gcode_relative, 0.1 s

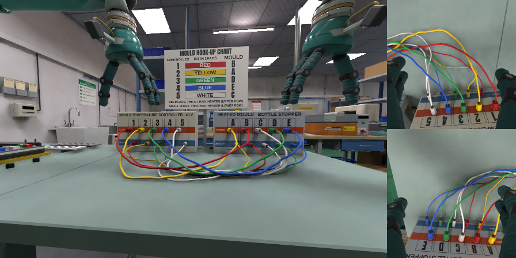R 488 -257 180, 9 0 -100, -13 99 -2, 126, tips 0 -74 145, 12 73 147, -12 73 146. L 489 188 181, 9 0 -100, 18 98 1, 126, tips 0 74 146, 12 -73 147, -12 -73 147. Base. Camera 182 6 124, 100 6 -5, 6 -100 0

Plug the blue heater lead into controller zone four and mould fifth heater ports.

T1 G91 G1 X-0.8 Y0.5 Z0.2
T2 G91 G1 X-0.8 Y0.0 Z0.0
